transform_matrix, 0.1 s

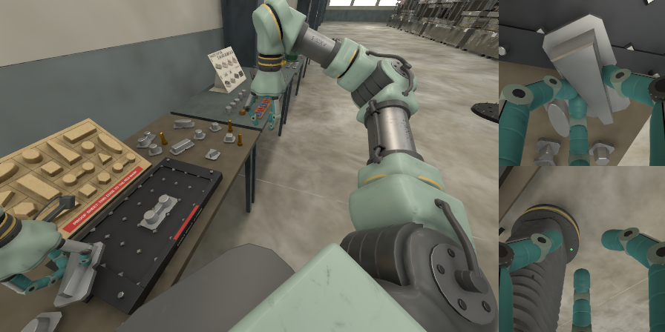R 471 -355 230, 0 0 -100, -60 -80 0, 43, tips 0 -30 147, 26 15 147, -26 15 147. L 404 218 85, 0 0 -100, -21 -98 0, 18, tips 0 28 146, 6 -10 142, -7 -9 142. Base. Camera 97 -47 492, 61 -40 -69, -55 -84 0
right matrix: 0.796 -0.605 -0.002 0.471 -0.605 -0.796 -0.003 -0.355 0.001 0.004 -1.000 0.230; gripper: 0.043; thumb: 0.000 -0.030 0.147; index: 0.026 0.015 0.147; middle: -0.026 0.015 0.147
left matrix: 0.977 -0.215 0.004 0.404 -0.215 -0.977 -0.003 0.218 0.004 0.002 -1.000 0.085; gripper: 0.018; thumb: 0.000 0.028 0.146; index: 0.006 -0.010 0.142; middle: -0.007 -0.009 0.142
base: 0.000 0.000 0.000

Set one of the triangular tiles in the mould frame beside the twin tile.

right matrix: 0.796 -0.605 0.002 0.468 -0.605 -0.796 -0.005 -0.352 0.004 0.003 -1.000 0.232
left matrix: 0.977 -0.215 0.005 0.402 -0.215 -0.977 -0.005 0.221 0.006 0.004 -1.000 0.086; gripper: 0.003; thumb: 0.000 -0.009 0.124; index: 0.008 0.016 0.134; middle: -0.005 0.015 0.133
base: 0.006 -0.009 0.046
